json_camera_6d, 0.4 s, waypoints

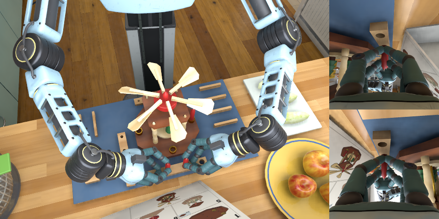R -9 161 695, 75 20 63, -20 -84 50, 0, tips 19 -4 131, 19 7 131, -19 12 131, -19 -13 131. L 74 145 705, -75 41 52, 12 86 -51, 0, tips 19 5 130, 19 -6 130, -19 -12 131, -19 13 131. Base. Camera 738, 0 -51 -86
{"right": {"position": [-0.009, 0.161, 0.695], "rotation": [-0.637, 0.498, 0.588, -0.197, -0.843, 0.501], "gripper": 0.000, "thumb": [0.019, -0.004, 0.131], "index": [0.019, 0.007, 0.131], "middle": [-0.019, 0.012, 0.131], "ring": [-0.019, -0.013, 0.131]}, "left": {"position": [0.074, 0.145, 0.705], "rotation": [0.655, 0.316, 0.686, 0.117, 0.855, -0.505], "gripper": 0.000, "thumb": [0.019, 0.005, 0.130], "index": [0.019, -0.006, 0.130], "middle": [-0.019, -0.012, 0.131], "ring": [-0.019, 0.013, 0.131]}, "base": [0.000, 0.000, 0.000]}

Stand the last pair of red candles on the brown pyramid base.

{"right": {"position": [-0.015, 0.151, 0.680], "rotation": [-0.636, 0.499, 0.588, -0.197, -0.842, 0.502], "gripper": 0.000, "thumb": [0.019, 0.002, 0.128], "index": [0.019, -0.002, 0.127], "middle": [-0.019, 0.002, 0.127], "ring": [-0.019, -0.002, 0.127]}, "left": {"position": [0.074, 0.135, 0.690], "rotation": [0.658, 0.338, 0.673, 0.077, 0.859, -0.507], "gripper": 0.000, "thumb": [0.019, -0.001, 0.127], "index": [0.019, 0.003, 0.126], "middle": [-0.019, 0.000, 0.126], "ring": [-0.019, 0.001, 0.126]}, "base": [0.000, 0.000, 0.000]}
